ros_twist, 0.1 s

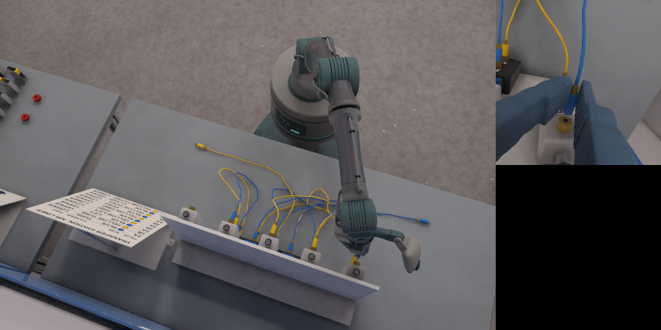R 532 479 247, -5 24 -97, -29 93 24, 10. Base. Camera 866 412 1437, -27 -26 -93, -60 80 -5

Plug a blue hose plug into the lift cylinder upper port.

twist: {linear: {x: 0.024, y: 0.006, z: 0.002}, angular: {x: 0.00, y: 0.00, z: 0.00}}
gripper: {position: 0.000}
cmd_vel: {linear: {x: 0.000, y: 0.000}, angular: {z: 0.00}}
